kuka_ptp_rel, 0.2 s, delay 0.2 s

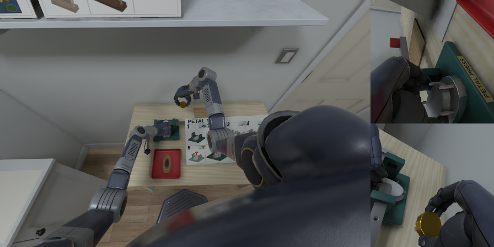R joints 19 37 0 66 34 -88 -65, 575 -263 191, 0 0 -100, 65 76 0, 33, tips 14 22 124, 24 70 125, 6 71 125, -11 43 56, -22 41 51. L joints -16 31 -18 43 61 -44 -126, 539 -119 53, 58 -24 -78, 38 92 0, 29, tips 16 -17 124, 15 -75 125, 7 -45 63, -10 -43 56, -22 -41 51. Torso joints 759. Base. Head -27 57. Camera 98 -34 787, 49 -25 -84, -46 -89 0

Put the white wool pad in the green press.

R: GRIP(18.1)
L: PTP_REL {A1 0.00, A2 -0.03, A3 0.03, A4 -0.17, A5 0.19, A6 0.02, A7 -0.34}
L: GRIP(13.6)
L: SET_thumb({thumb_x -1.9, thumb_y 12.5, thumb_z 2.5})
L: SET_index({index_x -2.3, index_y -12.5, index_z 2.5})
